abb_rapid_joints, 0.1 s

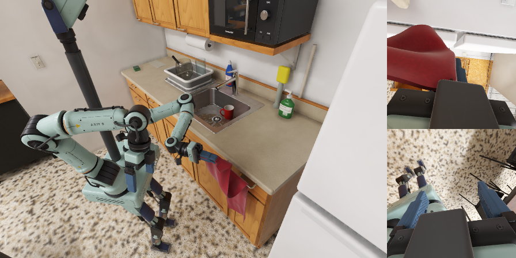R joints 8 -14 21 106 -29 98 23, 221 -269 1176, -13 -26 -96, -18 -94 28, 94. L joints 26 65 68 135 2 -82 9, 450 -58 1057, 94 -34 0, -2 -6 100, 8. Torso joints 337. Camera 510 -637 1706, -18 76 -63, 98 15 -10
T_ROB_R: MoveAbsJ [8.1,-14.4,20.9,106.0,-28.5,97.8,23.0], vmax, fine, tool0;
T_ROB_R: g_MoveTo 94.0;
T_ROB_L: MoveAbsJ [26.1,65.4,67.7,134.7,1.9,-81.8,8.7], vmax, fine, tool0;
T_ROB_L: g_MoveTo 7.6;
Set_torso [336.5];

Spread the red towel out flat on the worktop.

T_ROB_R: MoveAbsJ [8.8,-9.2,25.2,108.2,-36.8,97.2,34.3], vmax, fine, tool0;
T_ROB_L: MoveAbsJ [29.4,56.9,81.2,131.5,16.0,-74.4,7.0], vmax, fine, tool0;
T_ROB_L: g_MoveTo 0.1;
